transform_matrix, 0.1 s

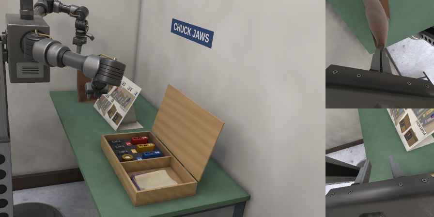R 354 -125 270, 5 70 -71, 100 -6 1, 45. L 408 554 339, -6 7 -100, -67 -74 -1, 2. Base. Camera -78 -1774 880, 43 83 -35, 90 -42 12
right matrix: 0.034 0.998 0.049 0.354 0.709 -0.059 0.703 -0.125 0.705 0.011 -0.709 0.270; gripper: 0.045
left matrix: 0.742 -0.668 -0.058 0.408 -0.665 -0.744 0.065 0.554 -0.086 -0.010 -0.996 0.339; gripper: 0.002
base: 0.000 0.000 0.000

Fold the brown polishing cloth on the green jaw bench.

right matrix: 0.038 0.998 0.045 0.360 0.709 -0.059 0.703 -0.124 0.705 0.005 -0.710 0.267
left matrix: 0.741 -0.669 -0.064 0.415 -0.666 -0.743 0.065 0.554 -0.091 -0.006 -0.996 0.336; gripper: 0.000
base: -0.024 0.000 0.000
